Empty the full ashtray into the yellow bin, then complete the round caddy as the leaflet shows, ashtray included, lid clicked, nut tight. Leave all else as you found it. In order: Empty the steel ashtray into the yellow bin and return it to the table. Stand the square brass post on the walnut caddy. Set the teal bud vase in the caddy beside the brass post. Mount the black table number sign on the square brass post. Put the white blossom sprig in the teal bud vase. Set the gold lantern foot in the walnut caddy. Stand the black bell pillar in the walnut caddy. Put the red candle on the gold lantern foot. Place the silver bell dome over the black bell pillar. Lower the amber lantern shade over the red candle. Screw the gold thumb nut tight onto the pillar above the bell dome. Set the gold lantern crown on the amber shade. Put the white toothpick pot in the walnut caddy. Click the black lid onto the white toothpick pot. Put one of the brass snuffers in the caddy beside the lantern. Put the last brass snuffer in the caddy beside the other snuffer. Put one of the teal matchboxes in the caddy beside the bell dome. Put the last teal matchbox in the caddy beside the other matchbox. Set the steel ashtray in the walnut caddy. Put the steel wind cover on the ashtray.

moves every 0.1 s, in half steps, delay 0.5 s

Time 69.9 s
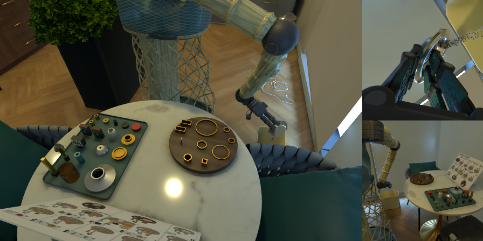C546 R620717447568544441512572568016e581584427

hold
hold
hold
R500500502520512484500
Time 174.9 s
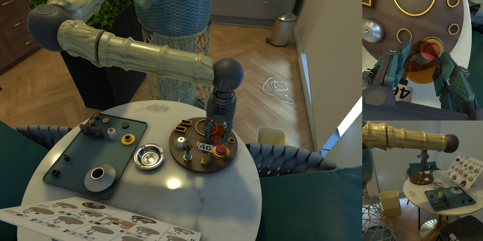C546 R530639367499600501596501473051e415559394

hold
hold
R498500500
R496500500
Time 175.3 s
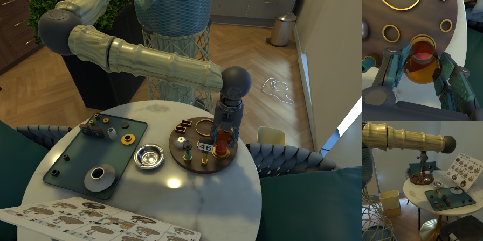C546 R532643367500600500596500473051e418561394

hold
hold
hold
R504502500500500502500
R506508499501500506500
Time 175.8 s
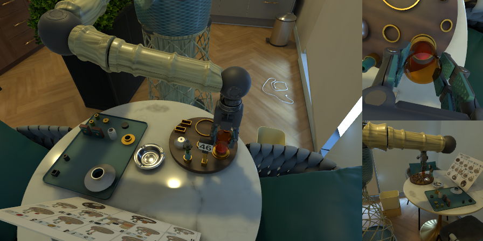C546 R532643366500600500596500473051e417561394

R504516498501500506500
R504520498501500506500
R502518500501500506500
R502512500501500506500
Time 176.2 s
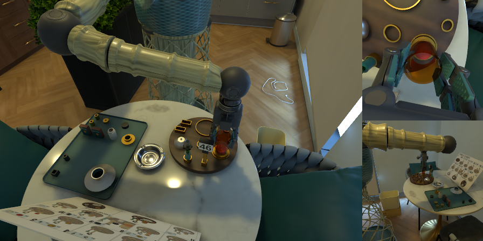C546 R532643366499600500596501473051e418561394

R502510500
R500506502
R496504502
R494500501
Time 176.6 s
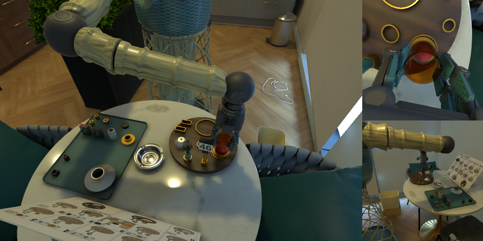C546 R533647366495600501596505473051e421561394

R496502502498500496500e482510504
R496504502497500492500
R496508502497500492500
R498508500499500494500
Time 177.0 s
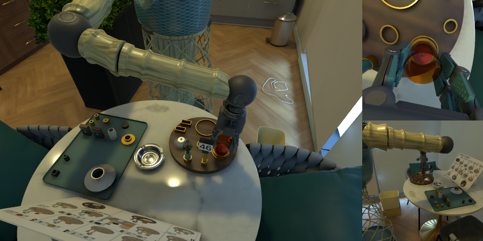C546 R532649366493600502596507473051e423562393

R500506500
hold
hold
R500500500500500500510
